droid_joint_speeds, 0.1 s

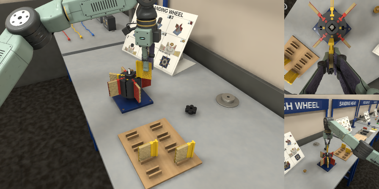R joints -49 119 91 67 62 100 -155, 799 125 1025, 0 0 -100, 71 70 0, 8. Torso joints 600. Base. Camera 500 -479 1396, 33 73 -60, 90 -43 -2

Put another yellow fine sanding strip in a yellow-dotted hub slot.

[-0.03, -0.03, 0.01, 0.10, 0.01, -0.07, -0.05, 1.00, 0.000, 0.000, 0.000, 0.00]
